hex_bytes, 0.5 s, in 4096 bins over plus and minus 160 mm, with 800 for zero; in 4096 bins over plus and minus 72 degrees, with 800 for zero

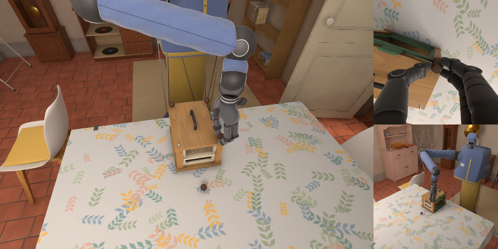R 136 587 492, 0 100 0, 44 0 -90, 18, tips 0 -21 177, 15 19 179, -15 20 179. Base. Camera 785, 0 73 68, 100 0 0

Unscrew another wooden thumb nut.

7FD80E8058017FD81AFFF80091D74F800714787800734796800800800
